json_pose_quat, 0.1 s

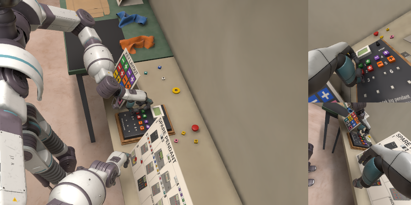R 308 -293 877, 4 5 -100, 58 81 6, 70, tips 21 13 153, 30 103 155, 6 104 155. L 489 68 828, 18 1 -98, -98 -10 -18, 9, tips 23 -38 131, 26 -80 135, 8 -55 93. Base. Camera 275 -1005 2094, 17 65 -74, 97 -24 1
{"right": {"position": [0.308, -0.293, 0.877], "rotation": [0.010, 0.304, 0.952, 0.030], "gripper": 0.070, "thumb": [0.021, 0.013, 0.153], "index": [0.030, 0.103, 0.155], "middle": [0.006, 0.104, 0.155]}, "left": {"position": [0.489, 0.068, 0.828], "rotation": [0.064, -0.739, 0.668, -0.062], "gripper": 0.009, "thumb": [0.023, -0.038, 0.131], "index": [0.026, -0.080, 0.135], "middle": [0.008, -0.055, 0.093]}, "base": [0.000, 0.000, 0.000]}

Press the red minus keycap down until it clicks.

{"right": {"position": [0.310, -0.293, 0.877]}, "left": {"position": [0.490, 0.069, 0.832], "rotation": [0.069, -0.739, 0.667, -0.063], "gripper": 0.013, "thumb": [0.025, -0.034, 0.136], "index": [0.026, -0.081, 0.135], "middle": [0.008, -0.055, 0.092]}}
